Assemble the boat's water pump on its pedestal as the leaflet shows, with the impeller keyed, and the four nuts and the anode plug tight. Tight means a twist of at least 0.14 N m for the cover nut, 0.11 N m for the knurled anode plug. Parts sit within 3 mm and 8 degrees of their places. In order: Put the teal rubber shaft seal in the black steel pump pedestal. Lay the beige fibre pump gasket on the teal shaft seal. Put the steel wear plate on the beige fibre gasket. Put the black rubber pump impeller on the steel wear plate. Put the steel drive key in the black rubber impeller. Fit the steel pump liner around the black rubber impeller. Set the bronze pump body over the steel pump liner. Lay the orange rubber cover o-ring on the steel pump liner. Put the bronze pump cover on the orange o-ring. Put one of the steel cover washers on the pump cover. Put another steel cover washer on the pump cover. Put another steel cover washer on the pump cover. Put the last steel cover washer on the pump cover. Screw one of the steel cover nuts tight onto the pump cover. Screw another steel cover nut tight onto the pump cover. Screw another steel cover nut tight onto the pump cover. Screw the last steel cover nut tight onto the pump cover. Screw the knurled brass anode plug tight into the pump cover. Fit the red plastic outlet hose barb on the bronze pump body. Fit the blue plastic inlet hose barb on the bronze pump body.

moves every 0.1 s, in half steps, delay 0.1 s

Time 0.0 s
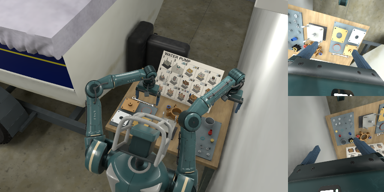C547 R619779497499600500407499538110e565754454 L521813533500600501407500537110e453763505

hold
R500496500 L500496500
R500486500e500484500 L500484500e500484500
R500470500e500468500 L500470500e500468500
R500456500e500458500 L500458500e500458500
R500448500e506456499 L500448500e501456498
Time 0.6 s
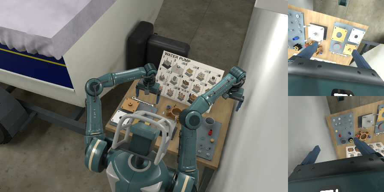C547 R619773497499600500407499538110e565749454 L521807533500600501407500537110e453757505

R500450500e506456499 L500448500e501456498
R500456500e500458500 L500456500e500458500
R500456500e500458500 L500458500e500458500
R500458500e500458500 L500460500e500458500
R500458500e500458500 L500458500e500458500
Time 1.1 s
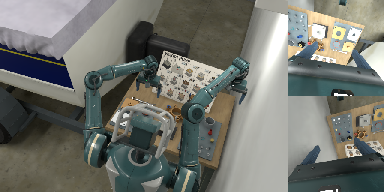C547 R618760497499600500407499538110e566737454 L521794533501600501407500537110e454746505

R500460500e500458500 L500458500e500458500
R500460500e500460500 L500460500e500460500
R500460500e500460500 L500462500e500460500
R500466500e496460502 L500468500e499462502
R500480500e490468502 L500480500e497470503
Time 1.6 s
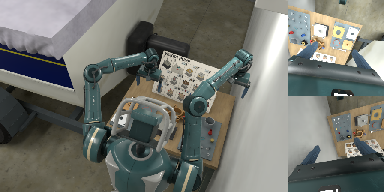C547 R619750497499600500407499538110e566726454 L521784533500600501407500537110e453735505

hold
hold
hold
hold
hold
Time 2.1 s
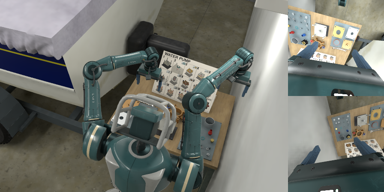C547 R618749497499600500407499538110e565724454 L521783533500600501407500537110e453733505

L477522494504500495500
L449546486506500489500
L426560486509500486500
L416564488508500484500e383536484
L417566491508500484500
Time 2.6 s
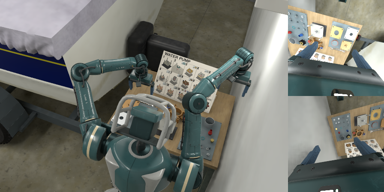C547 R618749497499600500407499538110e565724454 L508795531510599507407506537110e433739503

L418568492508500484500
L421570492510500485500
R500500500 L422572488510500485500e396596466
L426574483510500485500e401612457
L426574480509500486500e408618442
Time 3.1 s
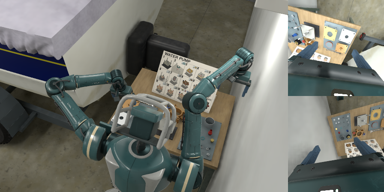C547 R619749497499600500407499538110e565724454 L487814528525596516409517538110e404761494

L428578477509500486500
L432582475509500486500
L435586475506500487500
L438586475506500487500e456586386
L443586469507500488500e467564380
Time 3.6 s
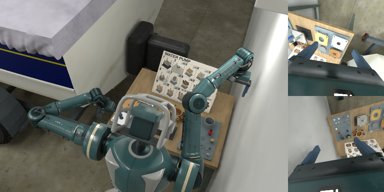C547 R619749497499600500407499538110e565724454 L469836521537590522412526540110e387789469

L445584463509500489500e477538377
L448584460506500489500e485508389
L449586458506498489500e491476407
L454588455506498489500e495458434
L457590452505500491500e495444465
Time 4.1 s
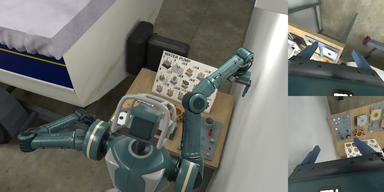C547 R618749497499600500407499538110e565724454 L456860511546584529415532542110e383789443

L460594451505500491500e497446500
L464594452505500491500e499452536
L466592454506500492500e503460572
L467588455506498492500e507478599
L468590453506498489500e514510602
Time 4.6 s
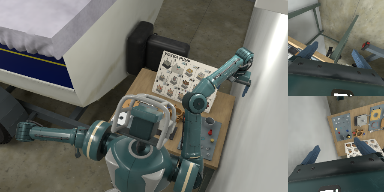C547 R619749497499600500407499538110e565724454 L446885498553578533418537544110e383778455

L468592453506498489500
L467588452505500491500
L464586452505500491500
L463586454506500492500e553596587
L464590455506500492500e549608551
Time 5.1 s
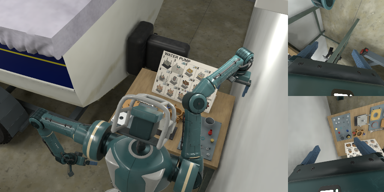C547 R619749497499600500407499538110e565724454 L437909485559572536422542546110e393795482

L466592454506500492500e541614510
L467590452505500491500e533612478
L468586451504498493500e527604455
L470578455505498494500e524590439
L476556463504500495500e516564443
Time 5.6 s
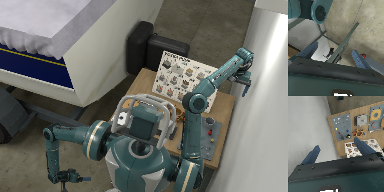C547 R619749497499600500407499538110e565724454 L429932473565564540425546548110e402824476

L483534476e509538458
L492518491e504516480
hold
L500500500
hold
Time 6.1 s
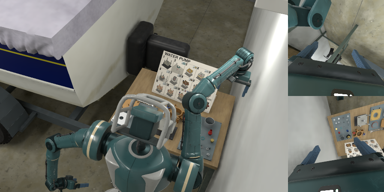C547 R619749497499600500407499538110e565724454 L427937469566563540426546549110e403829470

hold
Re505494491
Re507486482
Re509482479
Re508484481
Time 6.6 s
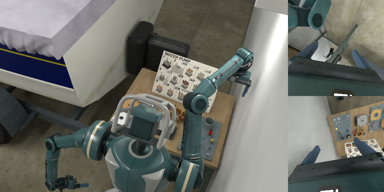C547 R618749497499600500407499538110e566722451 L427936469566564540426546549110e403829470

hold
hold
hold
B501502500
B502506501
B504510503
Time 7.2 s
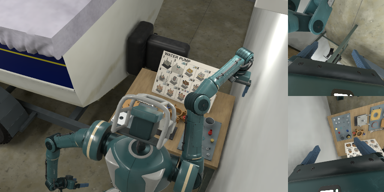C547 R618749498499600500407499538110e566721451 L427936470566564540426546549110e402829471

B506515504
B509520505
B511524505
B512528506
B512531507
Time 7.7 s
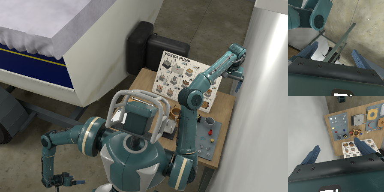C547 R609749507499600500407499536110e557721460 L419936476565564541425546547110e393829477

B513534508
B515535509
B516537509
B516538509
B516539509
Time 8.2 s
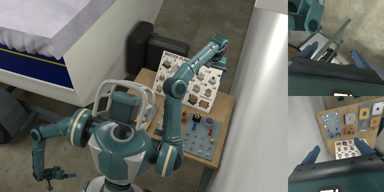C547 R592749524499600500406499533110e540721476 L402936487564564543423546545110e376829488

B515538509
B515536509
B515535508
B514533508
B512531507
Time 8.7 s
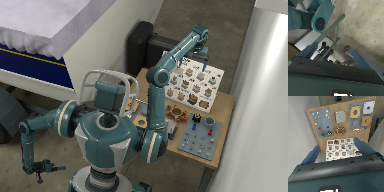C547 R573749542499600500405499530110e523721492 L384936499562564545422546543110e358829498

B511527506
B510523505
B508519505
B506515504
B505511503
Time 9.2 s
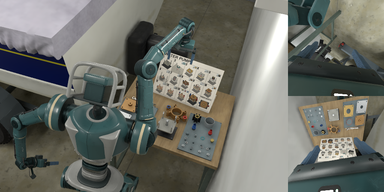C547 R560749553499600500404499528110e512721501 L373937506561564547421546541110e348829504

hold
hold
hold
hold
hold
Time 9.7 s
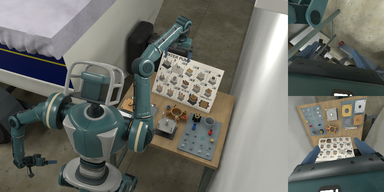C547 R558749554499600500404499528110e511721502 L371936507561564547421546541110e347829505

hold
hold
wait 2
R504502498500502500500
R508502496500504500500
R512504495498506499500
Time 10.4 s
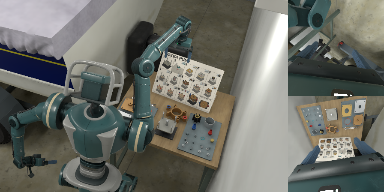C547 R558749554499600500404499529110e512721502 L371936507561564547421546541110e346829505

R515504494498508499500
R519506492498510499500
R523506491497512497500e503510513
R526508488497514497500e501512514
R527508486498516496500e501510514
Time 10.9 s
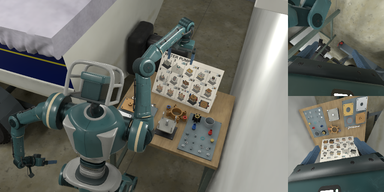C547 R563750552501600498407501537110e513723504 L371936507561564547421546541110e347829505

R531508484498518496500e505510512
R534506481497520495500e507512514
R536506478497522495500e509512515
R537506476495522493500e507514516
R540506473495524493500e510514516
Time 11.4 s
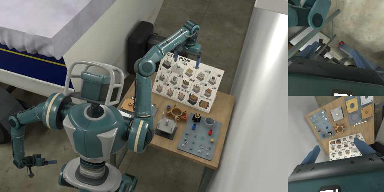C547 R572752547504600495416506553110e514726508 L371936507561564547421546541110e346829505

R540506471496526492500e509516518
R541502469496528489500e506518518
R541498466497528487500e508520519
R540498463497530487500e509522520
R539496462496530486500e509524520
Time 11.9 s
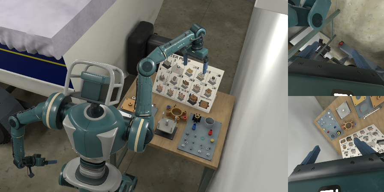C547 R583753539511599490432515572110e517731513 L371937507561564547421546540110e346829505

R536490462496530483500e509524520
R532486461497532482500e506526521
R530482460497532479500e506528521
R527480460498532477500e506528521
R523476462496532476500e508530522
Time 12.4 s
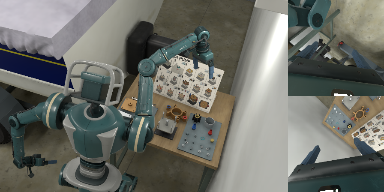C547 R592749529523596482459526588110e519737518 L371937507561564547421546541110e346829505

R518470463498530475500e508532522
R512466466497530472500e506536521
R505462468497528469500e506536521
R499458473498526467500e503538521
R492456478498526465500e503540521
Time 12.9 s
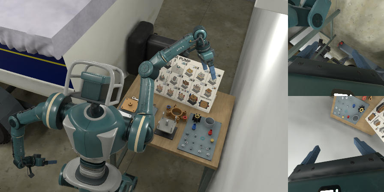C547 R595741520541587472493534594110e520747524 L371936507561564547421546540110e346829505

R487454484499524463500e505542519
R481452492499520460500e503542518
R474450494499516460500e504544517
R469448500497512459500e503546515
R468448505497506456500e506546515
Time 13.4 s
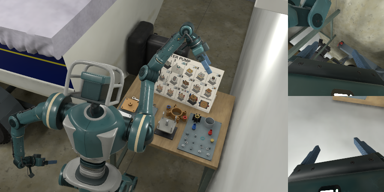C547 R590728517563568462522531593110e521758528 L371937507561564547421546540110e346829505

R468448510497498453500e509550515
R473446514494490451500e515556513
R485442521483480445500e528566510
R510440535468470435500e550588505
R535442549452468427500e572610494 Le500500500
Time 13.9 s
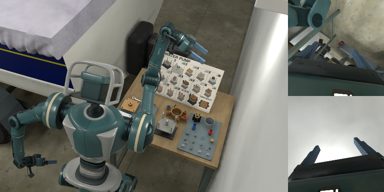C547 R584713521590528466526526593110e527775531 L371937507561564547421546540110e346829505

R545452558443472425500e586620480
R539462560442476426500e589618464
R519472562442478426500e590614447
R491480565443480425500
R461492566445480421500
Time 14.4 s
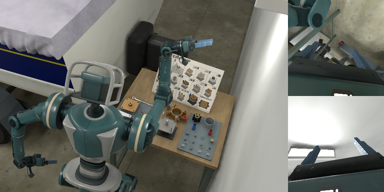C547 R591704537588453495532553579110e550805521 L371936507561564547421546541110e347829505

R427500567448478418500
R398506564452480417500e572560412
R376512556458484416500e560540420
R363518547463490413500e558518426
R359520536470494411500e557496433
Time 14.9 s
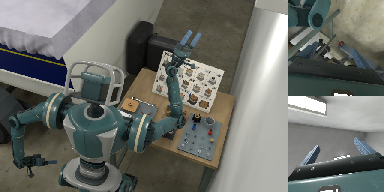C547 R566705553531412537561548563110e568819500 L371936507561564547421546540110e346829505

R363524527477500411500e554478446
R372530524484506409500e552462455
R385538520490510409500
R401548517493512408500e542446467
R416560517497512409500e538446469
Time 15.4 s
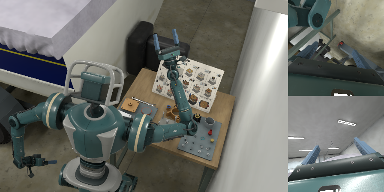C547 R533714560462424553583497555110e580810488 L371936507561564547421546541110e346829505

R432572517496508411500e534444471
R448586516492506416500e530446470
R460606517486504419500e526444472
R474626515478502423500e523450469
R488644511470500426500e519456471
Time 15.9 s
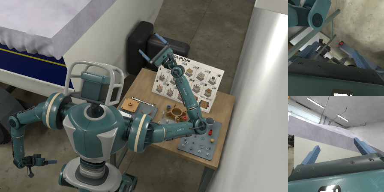C547 R517738564423476559561442554110e588797480 L371937507561564547421546541110e346829505

R503656503462500433500e514460473
R517660496454500439500e513464475
R530656486451504447500e512468473
R540648476451508452500e508474478
R549636468453510456500e507478479
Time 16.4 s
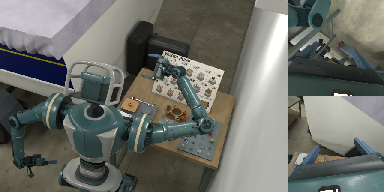C547 R520778563429542556527442577110e591788473 L371936507561564547421546541110e346829505

R556624463456512459500e504480483
R563610458458514463500e504480483
R565598452460514464500e503484484
R566586451463514467500e504490483
R563574451466514469500e504486485
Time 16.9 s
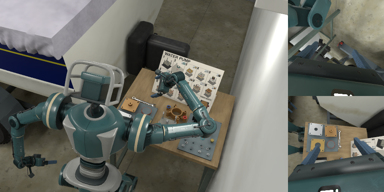C547 R536809553457582538521468592110e593784467 L371936507561564547421546541110e347829505

R562564450469516472500e503490484
R559552450470516473500e503494487
R555544452473514476500e503496487
R550538455477512478500e503494490
R544532459480512481500e503496490
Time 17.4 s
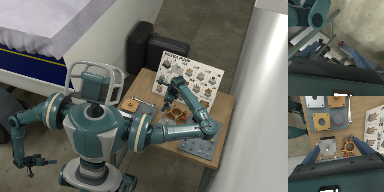C547 R552824540482597518528488595110e593782463 L371936507561564547421546541110e347829505

R539524462481510485500e502496491
R532520467483508486500e501494493 Le500500500
R529516472487508487500
R522512477490506490500
R517508483492504494500
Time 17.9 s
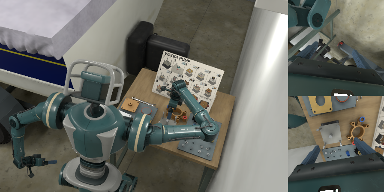C547 R561829531497600504536497593110e593781461 L371937507561564547421546540110e347829505

R512506489494504495500
hold
hold
R522496492500500500460
R548498483500500500460
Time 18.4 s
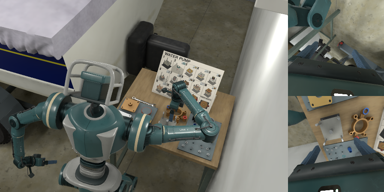C547 R563830529500600501537499593110e593782459 L371936507561564547421546541110e347829505

R573514474500500500460
R591534471500500500460
R599546468500500500460
R599550468500500500460
R596552468500500500463
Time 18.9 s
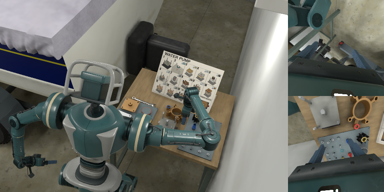C547 R585837522500600501537499593067e593783446 L371936507561564547421546541110e347829505

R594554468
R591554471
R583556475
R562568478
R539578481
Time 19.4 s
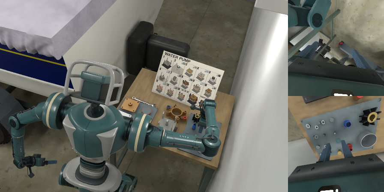C547 R609852514499600501538500593035e593784443 L371936507561564547421546541110e347829505

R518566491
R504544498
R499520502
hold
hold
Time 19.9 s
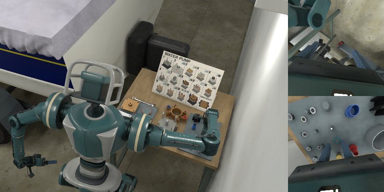C547 R612865513500600501537500593035e593786444 L371936507561564547421546541110e347829505

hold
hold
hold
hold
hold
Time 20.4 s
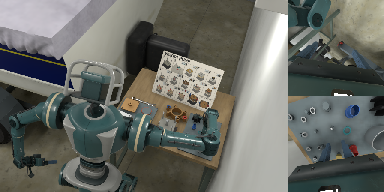C547 R612865513500600501537499593035e593786444 L371936507561564547421546541110e347829505

hold
R496472517
R489448538
R483468556
R482510560
